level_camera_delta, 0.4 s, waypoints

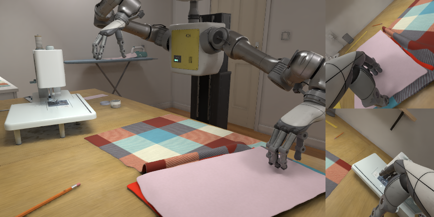R -210 54 1051, 0 100 0, -77 0 -64, 104, tips 9 -10 133, 25 112 135, 7 113 135, -11 113 131. L 314 286 579, -1 100 0, 90 1 44, 64, tips 12 -11 134, 25 -91 136, 6 -91 135, -11 -92 131. Camera 324, 0 26 97, 100 0 0

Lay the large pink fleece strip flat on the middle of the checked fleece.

R500500500500500500500 L500515500500500500501t500501500i500500500m500499500r500500500
